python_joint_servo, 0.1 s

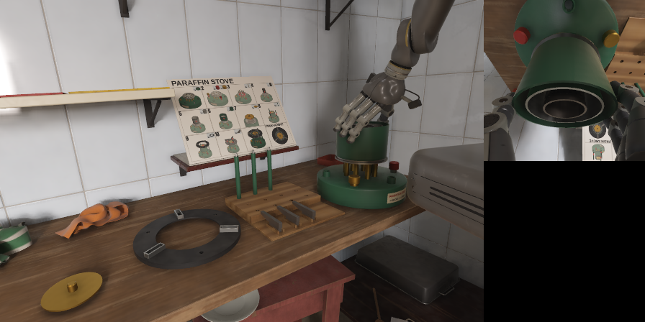R joints -14 6 -23 134 45 25 -171, 546 -2 219, 46 18 -87, -35 94 1, 145, tips 0 -86 176, 30 80 178, 0 83 178, -30 79 178. Torso joints 805. Base. Camera -228 487 355, 96 -12 -25, -14 -99 -6
arm.servo_j([-0.236, 0.103, -0.397, 2.339, 0.784, 0.436, -2.979])
arm.gripper.move(0.145)
arm.move_thumb(0.000, -0.086, 0.176)
arm.move_index(0.030, 0.080, 0.178)
arm.move_middle(0.000, 0.083, 0.178)
arm.move_ring(-0.030, 0.079, 0.178)
torso.move(0.805)
base.move(0.000, 0.000, 0.000)

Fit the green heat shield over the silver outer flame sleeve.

arm.servo_j([-0.229, 0.111, -0.388, 2.346, 0.819, 0.428, -3.009])
arm.gripper.move(0.130)
arm.move_thumb(0.000, -0.070, 0.181)
arm.move_index(0.030, 0.076, 0.179)
arm.move_middle(0.000, 0.068, 0.182)
arm.move_ring(-0.030, 0.065, 0.181)
